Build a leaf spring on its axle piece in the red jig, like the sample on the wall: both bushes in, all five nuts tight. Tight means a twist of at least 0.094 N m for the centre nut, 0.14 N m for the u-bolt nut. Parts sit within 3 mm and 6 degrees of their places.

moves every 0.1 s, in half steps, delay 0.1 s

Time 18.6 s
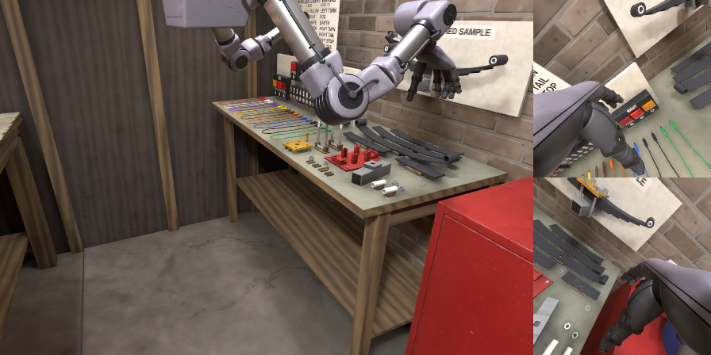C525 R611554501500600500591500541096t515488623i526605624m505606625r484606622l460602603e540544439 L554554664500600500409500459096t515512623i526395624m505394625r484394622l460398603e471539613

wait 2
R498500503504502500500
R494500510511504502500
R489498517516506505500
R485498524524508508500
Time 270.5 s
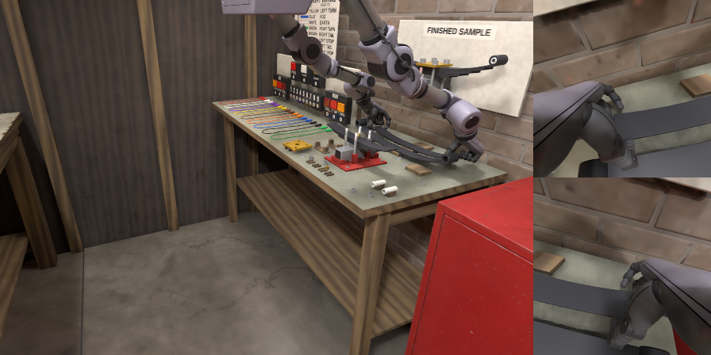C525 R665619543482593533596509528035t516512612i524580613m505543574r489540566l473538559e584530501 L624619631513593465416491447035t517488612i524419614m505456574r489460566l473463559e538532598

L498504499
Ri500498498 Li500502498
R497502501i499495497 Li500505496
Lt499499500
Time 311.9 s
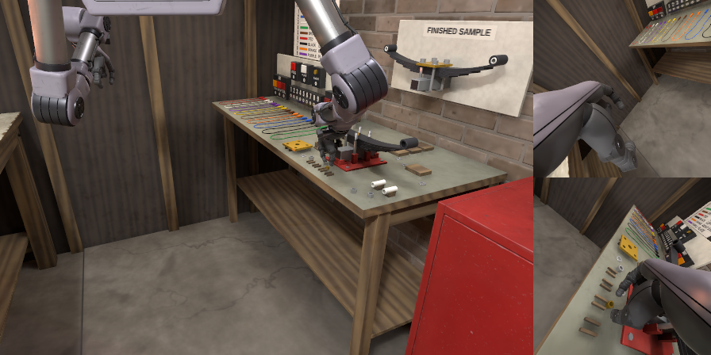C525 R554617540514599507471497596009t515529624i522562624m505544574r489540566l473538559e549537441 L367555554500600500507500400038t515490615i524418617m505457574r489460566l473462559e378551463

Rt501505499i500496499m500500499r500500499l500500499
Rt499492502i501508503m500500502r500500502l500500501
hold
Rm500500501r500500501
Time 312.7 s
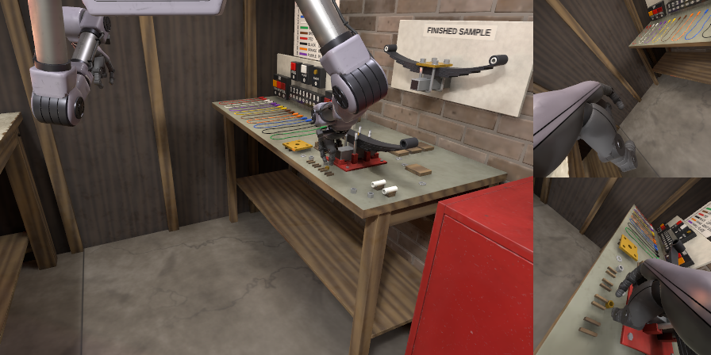C525 R554618540513599508467497594010t515529624i522564625m505544574r489540566l473538559e550536441 L367555554500600500507500400038t515490615i524418617m505457574r489460566l473462559e378551463

R500518504500470500500
R498522503500486500500
R497518501
hold
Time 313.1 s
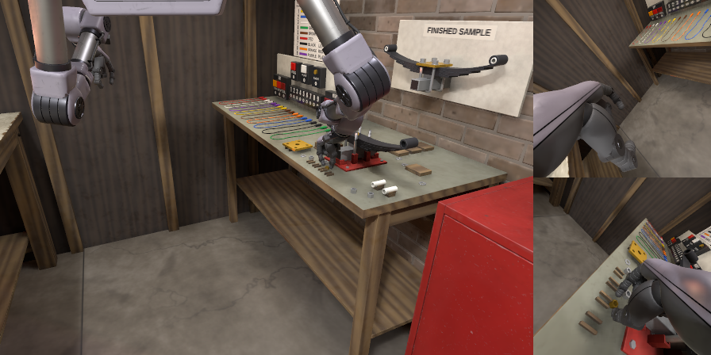C525 R554621541512599510454497589010t515529624i522564625m505544574r489540566l473538559e551536444 L367555554500600500507500400038t515490615i524418617m505457574r489460566l473462559e378551463

hold
hold
hold
R498504499
R498506499
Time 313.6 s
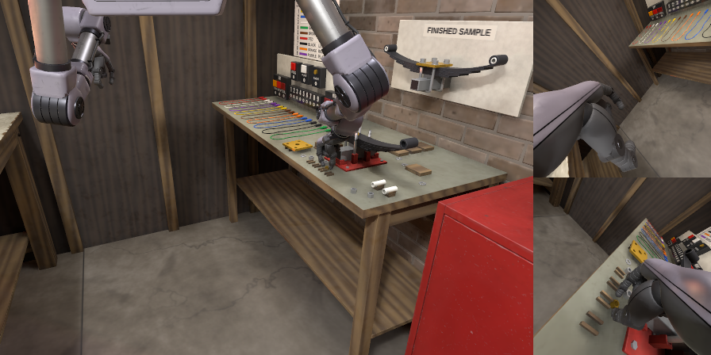C525 R554622541512599510454497589010t515529624i522564625m505543574r489540566l473538559e551537444 L367555554500600500507500400038t515490615i524418617m505457574r489460566l473462559e378551463

R498508499
R500500500
hold
Ri500501500
hold
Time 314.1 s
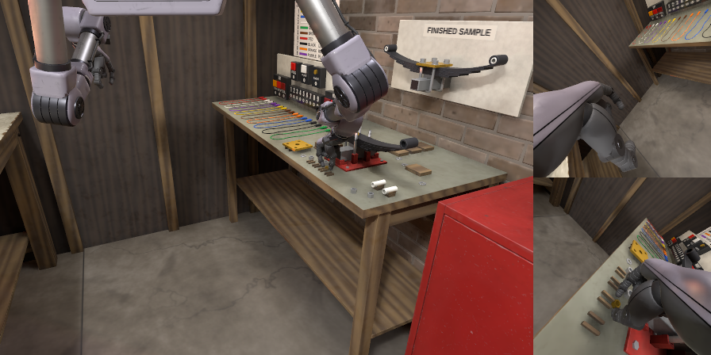C525 R554622541512599510454497589010t515529624i522564625m505543574r489540566l473538559e550537445 L367555554500600500507500400038t515490615i524418617m505457574r489460566l473462559e378551463

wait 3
Rt500503500i500497500
Rt500504500i500496500
hold
Rt500503500i500496500
Rt500503500i500496500
Ri500496500
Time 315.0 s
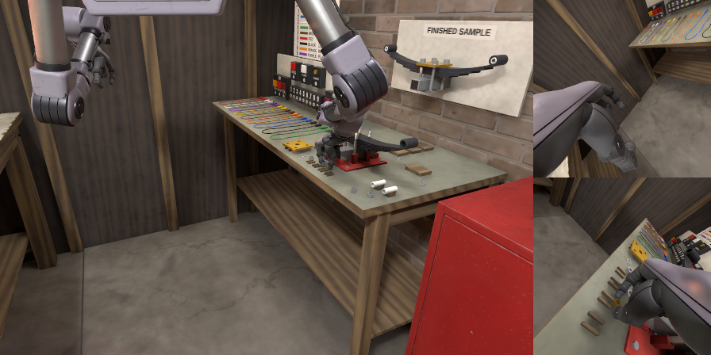C525 R554622541512599510454497589004t515533624i522560625m505544574r489540566l473538559e550537445 L367555554500600500507500400038t515490615i524418617m505457574r489460566l473462559e378551463

Rt500499500i500499500
Rt501504499i500495498m500500499r500500499l500500499
Rt501509497i499491496m500500497r500500497l500500497
Rt501511497i499490496
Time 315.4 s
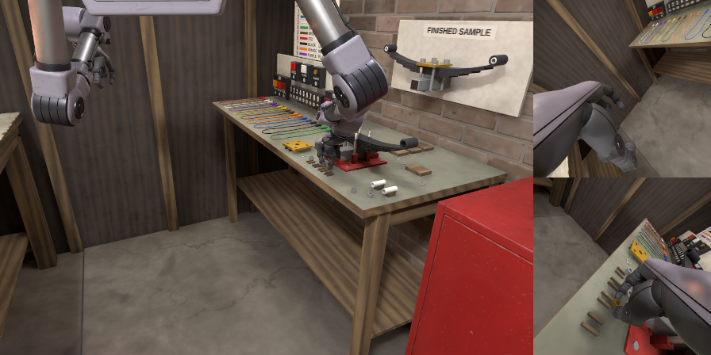C525 R554622541512599510454497589003t515533624i521557625m505544574r489540566l473538559e550537445 L367555554500600500507500400038t515490615i524418617m505457574r489460566l473462559e378551463

Rm500500497r500500497
Rt502511497m500500497r500500497l500500498
Rm500500497l500500498
Rm500500497r500500497l500500498
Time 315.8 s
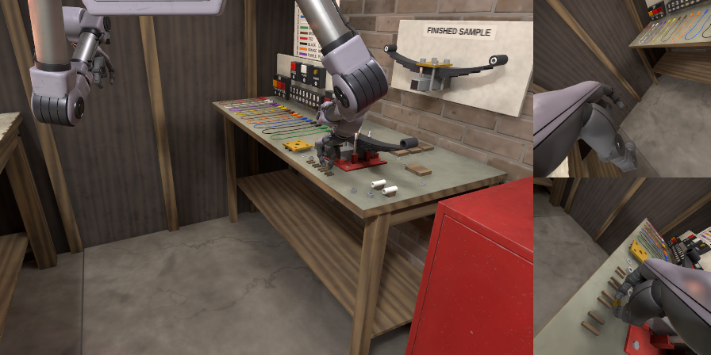C525 R554622541512599510454497589001t514534624i521557625m505544570r489540562l473538556e550537445 L367555554500600500507500400038t515490615i524418617m505457574r489460566l473462559e378551463

Rm500500497r500500497l500501498
R501482498
R501456498m500500497r500501497l500501498
R502422497
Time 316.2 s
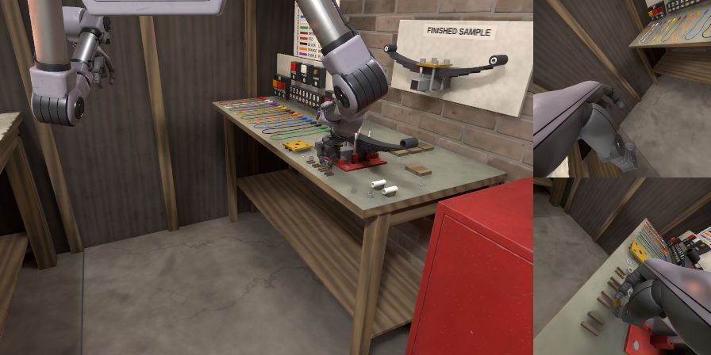C525 R553621541512599510454496589001t514535624i521557625m505544567r489540559l473538554e551536444 L367555554500600500507500400038t515490615i524418617m505457574r489460566l473462559e378551463

R501394498500498500500t503510497m500500497l500501498
R514380509500492500500m500501498r500501499
R533384523499484502500
R552414537499476502500
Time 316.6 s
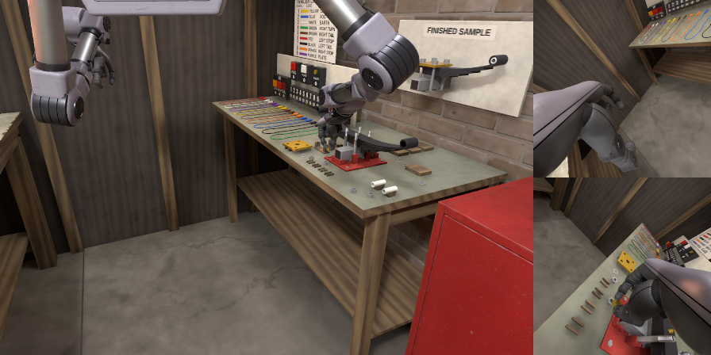C525 R554601541513599510453497588001t514535624i521557625m505544564r488541556l472539551e566523441 L367555554500600500507500400038t515490615i524418617m505457574r489460566l473462559e378551463

R567458544499470502500
R577486551500466500500
R585494553500464500500
R589496554500460500500
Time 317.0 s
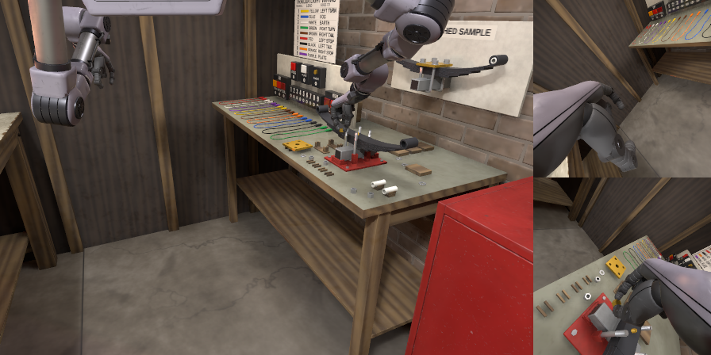C525 R567590549510599512436497577001t515535624i521557625m505545563r488542556l472539551e583503455 L367555554500600500507500400038t515490615i524418617m505457574r489460566l473462559e378551463

R567504544501466503500
R537514531501478503500
R513518513500490500500
R505512503
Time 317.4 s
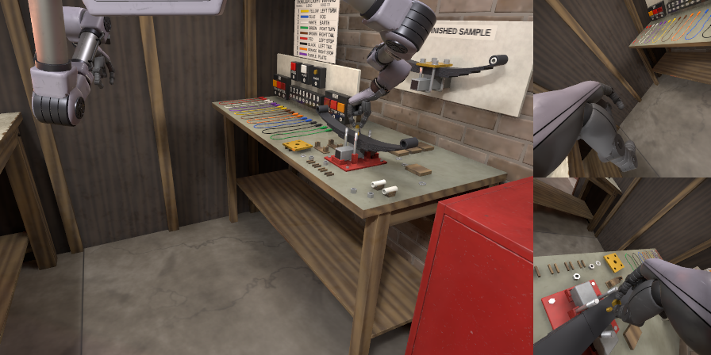C525 R582591559506599515420496560001t515535624i521557625m505545563r488542556l472540551e578512469 L367555554500600500507500400038t515490615i524418617m505457574r489460566l473462559e378551463

R504504500499498497500
hold
hold
hold
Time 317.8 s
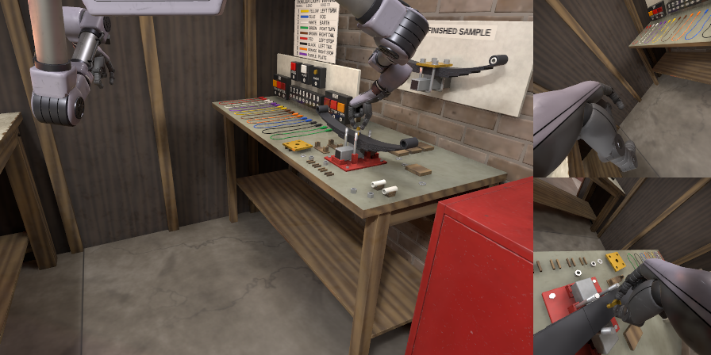C525 R582592559507599515419497559001t515535624i521557625m505545563r488542556l472539551e577513470 L367555554500600500507500400038t515490615i524418617m505457574r489460566l473462559e378551463

hold
R499502502
R499506502501500503500
R499510502
R500510500502500504500
R500510500
